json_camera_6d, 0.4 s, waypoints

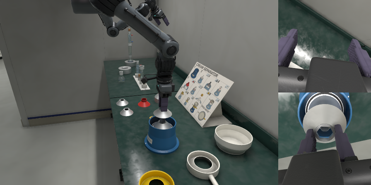R 111 66 909, 1 91 41, 12 40 -91, 36. L 199 -573 1612, 55 53 65, 58 31 -75, 94. Base. Camera 642, -2 -91 -41
{"right": {"position": [0.111, 0.066, 0.909], "rotation": [0.993, -0.056, 0.101, 0.115, 0.405, -0.907], "gripper": 0.036}, "left": {"position": [0.199, -0.573, 1.612], "rotation": [0.595, -0.792, 0.135, 0.583, 0.309, -0.751], "gripper": 0.094}, "base": [0.000, 0.000, 0.000]}

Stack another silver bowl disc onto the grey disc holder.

{"right": {"position": [0.111, 0.090, 0.919], "rotation": [0.993, -0.058, 0.100, 0.115, 0.401, -0.909], "gripper": 0.034}, "left": {"position": [0.199, -0.573, 1.612], "rotation": [0.595, -0.792, 0.135, 0.582, 0.309, -0.752], "gripper": 0.094}, "base": [0.000, 0.000, 0.000]}
